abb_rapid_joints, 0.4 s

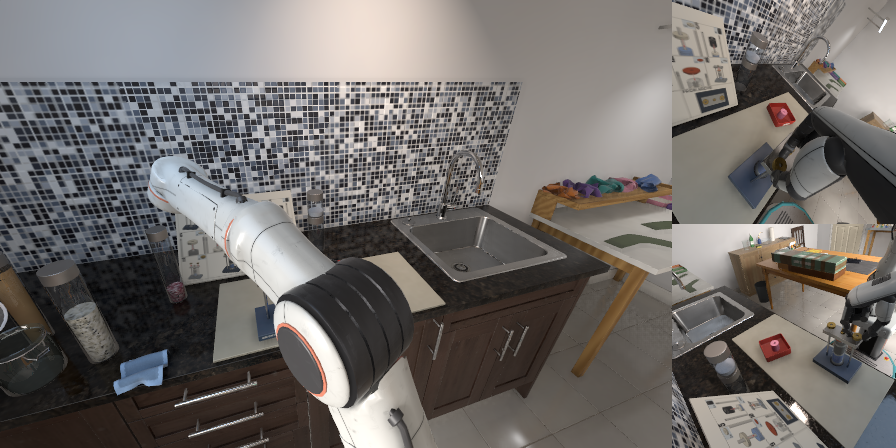R joints -31 22 69 -75 114 59, 631 190 195, 1 0 -100, 41 -91 0, 11, tips 21 44 177, 22 88 178, 10 64 88, -14 61 79, -31 60 72. Torso joints 430. Camera 30 137 618, 86 -20 -46, -23 -97 0
MoveAbsJ [-31.4,22.0,69.2,-74.5,114.1,59.1], vmax, fine, tool0;
g_MoveTo 10.8;
Set_thumb [20.6,43.9,176.5];
Set_index [21.8,88.3,177.6];
Set_middle [9.6,63.6,88.5];
Set_ring [-14.2,60.8,79.2];
Set_little [-31.3,59.6,71.8];
Set_torso [430.0];

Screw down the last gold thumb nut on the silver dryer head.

MoveAbsJ [-31.3,22.2,69.0,-74.7,114.3,58.8], vmax, fine, tool0;
g_MoveTo 13.6;
Set_thumb [20.5,42.4,176.6];
Set_index [21.6,90.9,177.8];
Set_middle [9.5,63.7,88.4];
Set_ring [-14.3,60.8,79.3];
Set_little [-30.4,59.1,71.9];
